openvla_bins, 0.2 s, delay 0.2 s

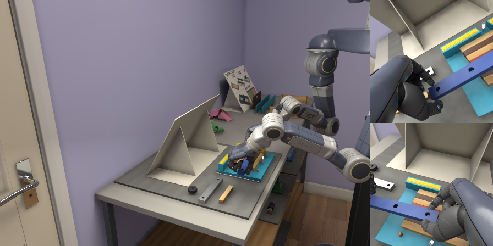R 279 111 1205, -22 96 -17, -88 -12 47, 8, tips 15 30 124, 15 62 125, 6 45 63, -10 43 56, -22 42 51. L 207 173 1082, 12 88 46, 88 12 -46, 18, tips 15 -24 124, 15 -70 126, 6 -44 74, -10 -40 66, -21 -39 60. Base. Camera 596, -4 -95 -32

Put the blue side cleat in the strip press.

128 128 128 128 128 128 0 128 128 128 128 128 128 128 128 128 128 128 128 128 128 128 128 128 128 128 128 128 21 128 126 128 128 131 128 128 128 128 128 128 128 128 128 128 128 128 128
